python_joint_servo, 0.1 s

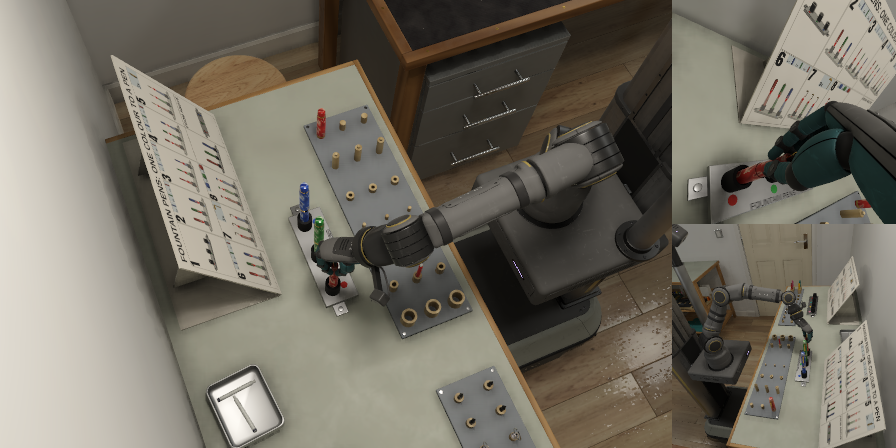R joints -51 27 -49 82 -11 57 59, 562 50 965, 0 0 -100, 71 -70 0, 3, tips 13 32 104, 18 46 105, 3 49 106. Torso joints 436. Base. Camera 776 476 2148, -19 -39 -90, -92 38 3
arm.servo_j([-0.891, 0.479, -0.852, 1.435, -0.187, 0.990, 1.025])
arm.gripper.move(0.003)
arm.move_thumb(0.013, 0.032, 0.104)
arm.move_index(0.018, 0.046, 0.105)
arm.move_middle(0.003, 0.049, 0.106)
torso.move(0.436)
base.move(0.000, 0.000, 0.000)

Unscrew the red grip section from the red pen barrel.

arm.servo_j([-0.909, 0.436, -0.844, 1.480, -0.205, 0.947, 0.980])
arm.gripper.move(0.000)
arm.move_thumb(0.013, 0.042, 0.100)
arm.move_index(0.017, 0.042, 0.103)
arm.move_middle(0.003, 0.044, 0.103)
